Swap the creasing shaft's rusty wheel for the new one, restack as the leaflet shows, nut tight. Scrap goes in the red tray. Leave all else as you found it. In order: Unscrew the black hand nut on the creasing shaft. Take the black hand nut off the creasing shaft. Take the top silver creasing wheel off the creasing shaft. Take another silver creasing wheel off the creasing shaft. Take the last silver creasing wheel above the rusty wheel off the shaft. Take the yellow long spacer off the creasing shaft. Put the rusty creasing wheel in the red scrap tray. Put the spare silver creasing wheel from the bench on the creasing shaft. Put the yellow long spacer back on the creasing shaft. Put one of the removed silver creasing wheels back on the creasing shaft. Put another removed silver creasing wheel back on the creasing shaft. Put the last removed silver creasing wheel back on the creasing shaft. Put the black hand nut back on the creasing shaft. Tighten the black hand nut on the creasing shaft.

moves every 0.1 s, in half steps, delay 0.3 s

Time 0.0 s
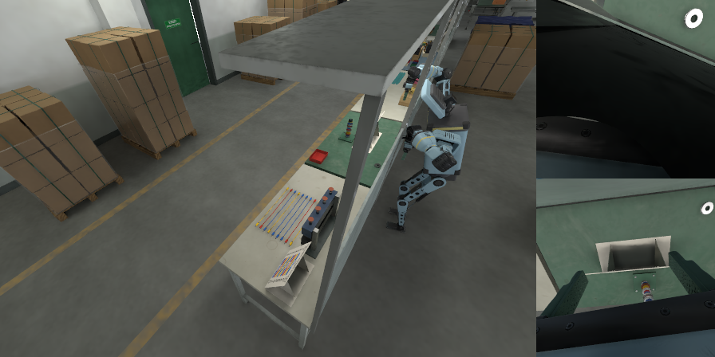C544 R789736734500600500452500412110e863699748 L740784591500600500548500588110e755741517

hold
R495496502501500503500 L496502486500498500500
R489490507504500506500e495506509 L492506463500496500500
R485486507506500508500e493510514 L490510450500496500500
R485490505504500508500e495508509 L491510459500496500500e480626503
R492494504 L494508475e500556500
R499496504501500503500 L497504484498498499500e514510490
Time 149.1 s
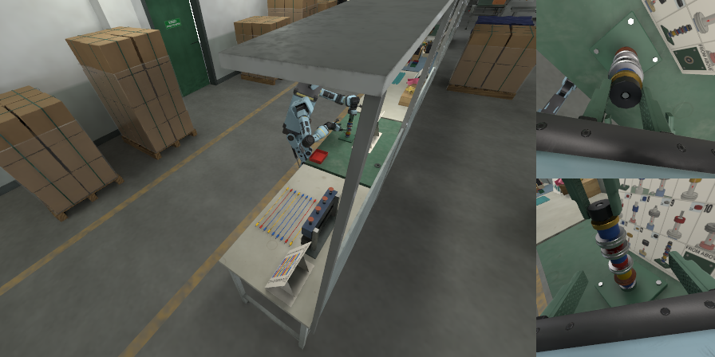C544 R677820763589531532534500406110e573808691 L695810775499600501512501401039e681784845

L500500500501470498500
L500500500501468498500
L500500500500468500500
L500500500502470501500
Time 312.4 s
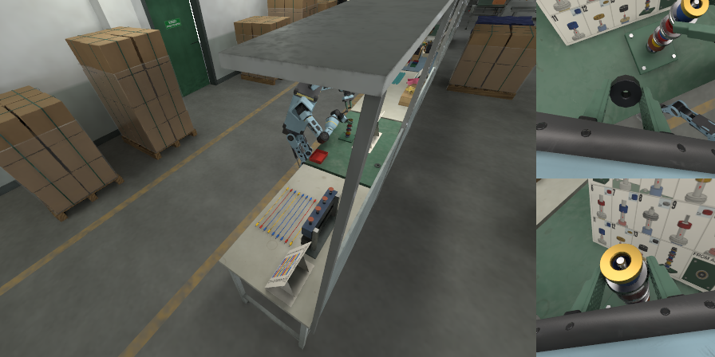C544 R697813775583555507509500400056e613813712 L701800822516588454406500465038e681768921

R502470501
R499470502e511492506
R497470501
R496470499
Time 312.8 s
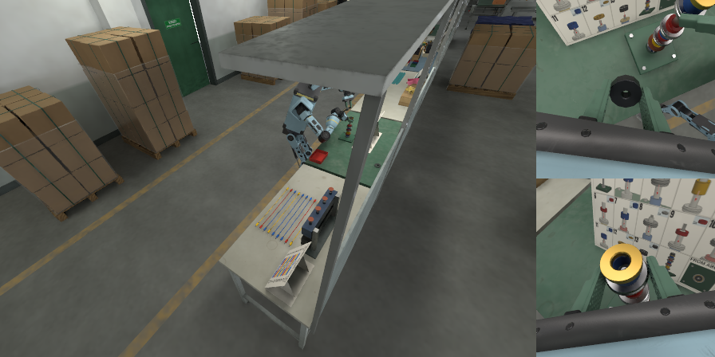C544 R697808775583555507508500400056e616811712 L701800822516588455406499465038e681768921

R496472492
R493474485
R486480474
R482486462
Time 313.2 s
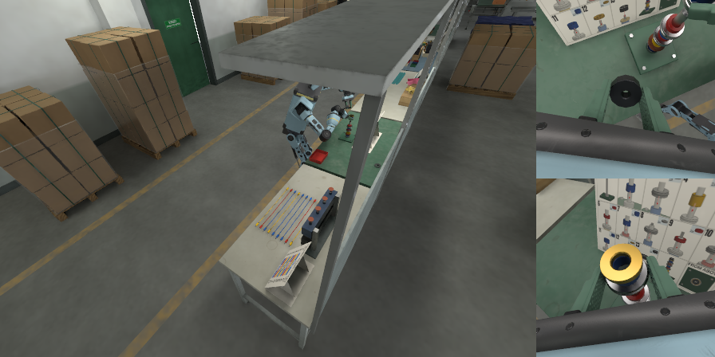C544 R697802775583555507509500400056e618808712 L701800822516588455406499465038e681768921

R479494452500502500500
R474498446500504500500
R473504444500504500500
R472510441500504500500
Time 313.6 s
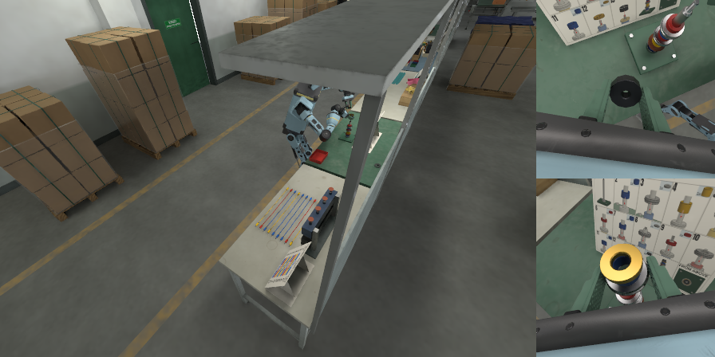C544 R694798768583555507508500400056e613806706 L701800822516587454406499465038e681768921

R472522441501506498500e434506466
R474532442500506500500
R478542448498506499500
R482546454498508499500
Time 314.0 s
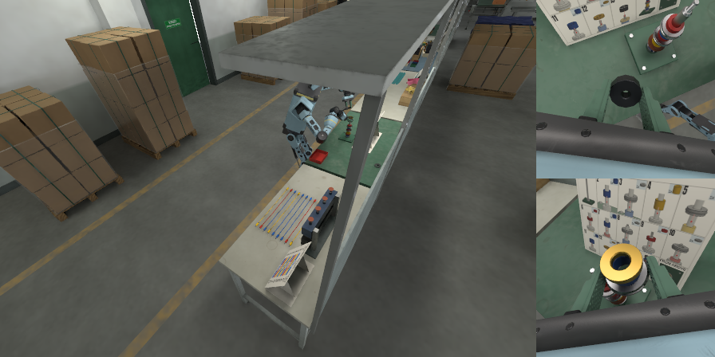C544 R688800756584555504505500400056e600806697 L701800822516587454406499465038e681768921

R484556461500508500500
R487560466500508500500
R489562471500506500500
R489564477500506500500
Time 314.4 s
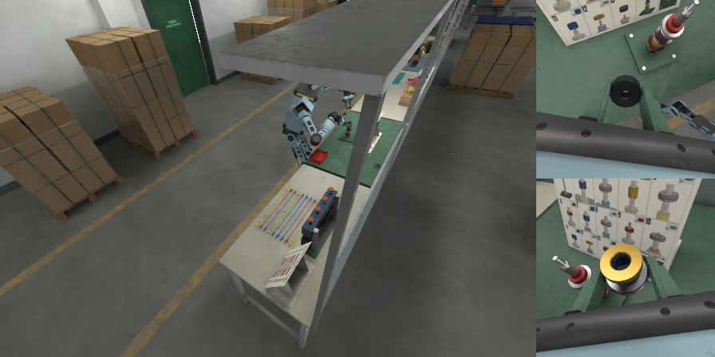C544 R684810745584555500500500400056e587807692 L701800822516587454406500465038e681768921

R490564481500506500500
R491566484500508500500
R492566487500506500500
R493568491501506498500e471526517
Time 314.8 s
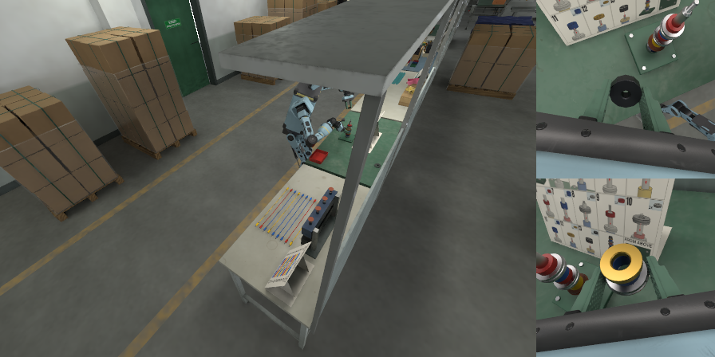C544 R681824739583555496495500400056e578810692 L701800822516588454406499465038e681768921

R494562494e476528519
R497558497500504500500e483524517
R499552497e490520516
R501544498
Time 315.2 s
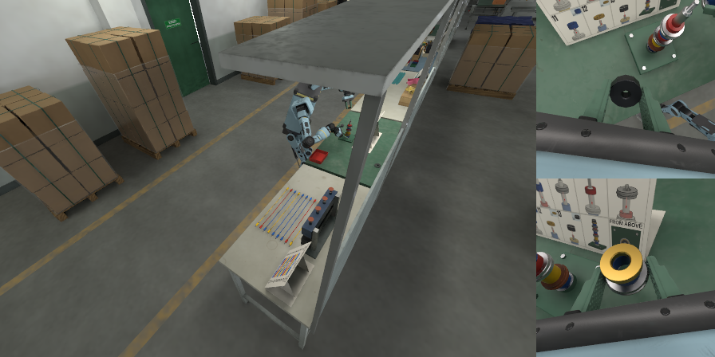C544 R680838737584554492491500400056e572815695 L701800822516588454406500465038e681768921

R499542497500502500500
R498532499
R499526502
R499520502
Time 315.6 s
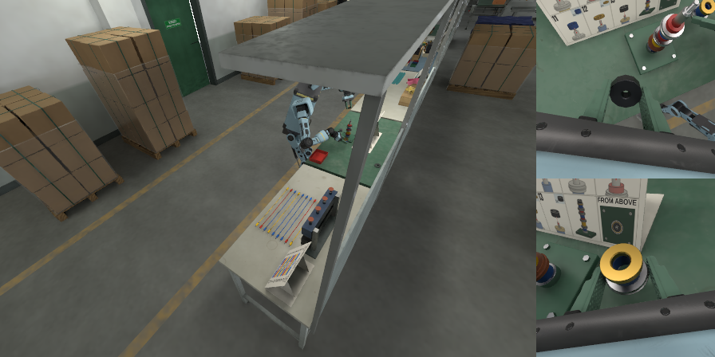C544 R680849736583555491489500401056e570819698 L701800822516588455406499465038e681768921

R500514500
R500508500
hold
hold
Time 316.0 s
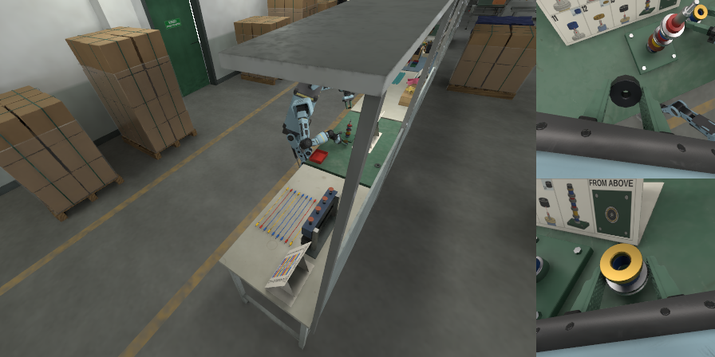C544 R680855736583555490489500401056e569821700 L701800822516588455406499465038e681768921

hold
R498500499
R498502499
R498504499
R500504500
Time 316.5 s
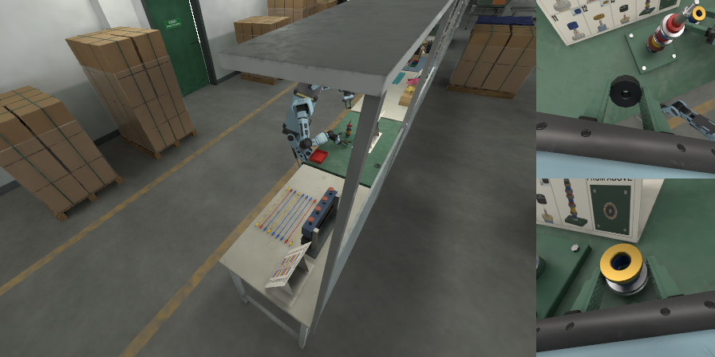C544 R680856736583555490489500401056e569821700 L701800822516588454406499465038e681768921

R500506500
R500506500
R498506499
R498504499
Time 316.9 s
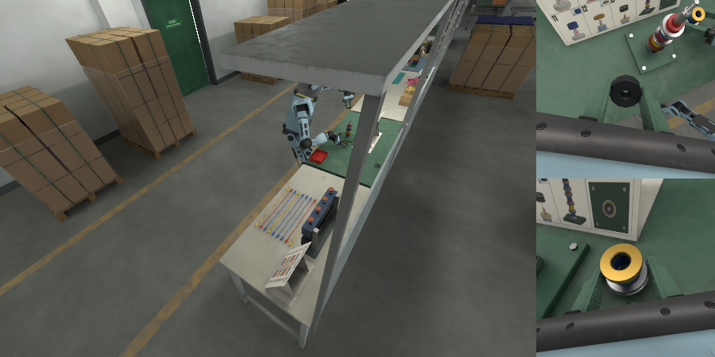C544 R680857736583555490489500401056e569821701 L701800822516588455406499465038e681768921

R498504499
R499504502
R499506502
R499506502
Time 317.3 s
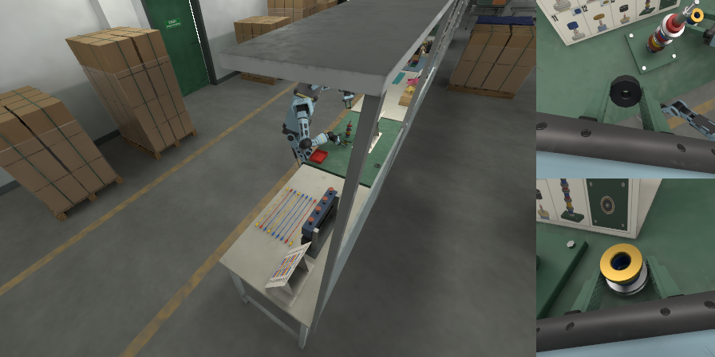C544 R680859736583555490489500401056e569822701 L701800822516588455406499465038e681768921

R500504500
R498504499
R498506499
R500506500
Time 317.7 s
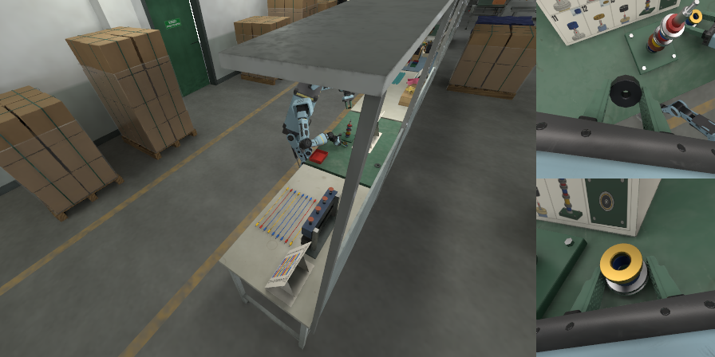C544 R680860736583555490489500401056e568822701 L701800822516588455406499465038e681768921

R500498500
hold
hold
hold
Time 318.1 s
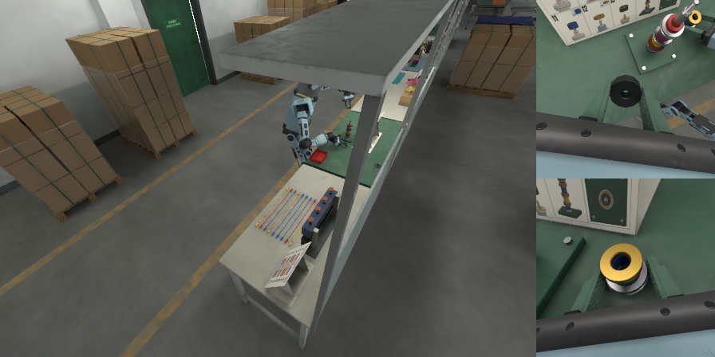C544 R680861736583555490489500401056e568822702 L701800822516587454406500465038e681768921

hold
hold
R500500500500500500516
hold
hold
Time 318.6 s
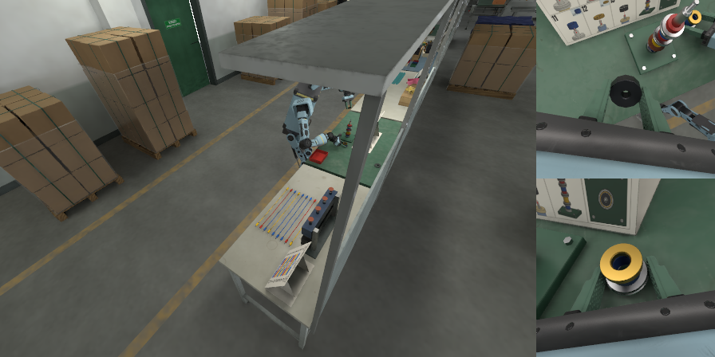C544 R680861736583555490489500401056e568822702 L701800822516588454406499465038e681768921

R500502500
hold
hold
hold
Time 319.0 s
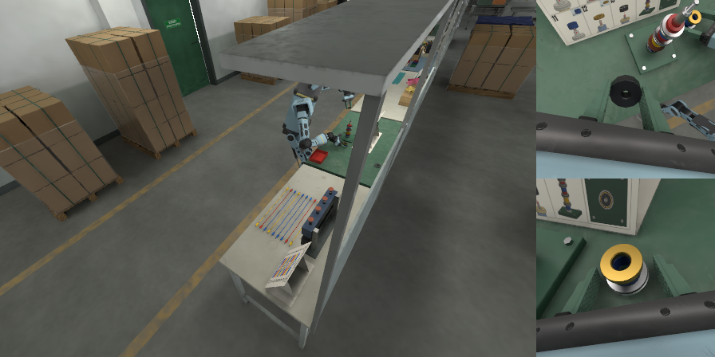C544 R680861736583555490489500401072e569822702 L701800822516588454406500465038e681768921

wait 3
R497496501
R496490501500500500505
R494480500
R492472499
R489464500
